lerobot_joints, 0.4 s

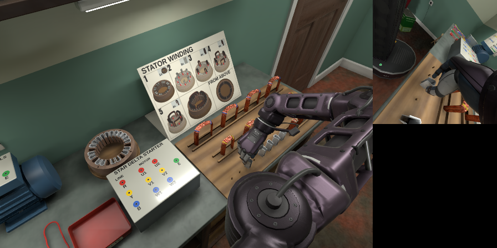R joints 87 123 -123 91 132 -66 -118, 114 -481 56, 0 1 -100, 42 91 1, 14, tips 13 21 105, 13 58 106, 5 36 62, -8 33 55, -18 32 50. Torso joints 683. Base. Camera 106 -46 674, 32 -59 -74, -90 -44 -4
{"j1.pos": 86.8, "j2.pos": 122.8, "j3.pos": -123.2, "j4.pos": 91.3, "j5.pos": 132.1, "j6.pos": -66.2, "j7.pos": -118.5, "grip.pos": 17, "thumb_x.pos": 12.7, "thumb_y.pos": 20.7, "thumb_z.pos": 104.8, "index_x.pos": 12.8, "index_y.pos": 57.6, "index_z.pos": 105.7, "middle_x.pos": 5.3, "middle_y.pos": 36.1, "middle_z.pos": 62.3, "ring_x.pos": -8.4, "ring_y.pos": 33.3, "ring_z.pos": 54.9, "little_x.pos": -17.6, "little_y.pos": 32.4, "little_z.pos": 49.6, "t1.pos": 683.3, "forward.pos": 0.0, "left.pos": 0.0, "turn_left.pos": 0.0}

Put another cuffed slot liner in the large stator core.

{"j1.pos": 87.2, "j2.pos": 122.5, "j3.pos": -124.0, "j4.pos": 90.9, "j5.pos": 132.1, "j6.pos": -65.8, "j7.pos": -118.9, "grip.pos": 15, "thumb_x.pos": 12.7, "thumb_y.pos": 23.7, "thumb_z.pos": 104.8, "index_x.pos": 12.8, "index_y.pos": 54.5, "index_z.pos": 105.7, "middle_x.pos": 5.3, "middle_y.pos": 36.2, "middle_z.pos": 62.5, "ring_x.pos": -8.4, "ring_y.pos": 33.3, "ring_z.pos": 55.0, "little_x.pos": -17.2, "little_y.pos": 32.2, "little_z.pos": 48.8, "t1.pos": 683.3, "forward.pos": -0.1, "left.pos": 0.0, "turn_left.pos": 0.0}
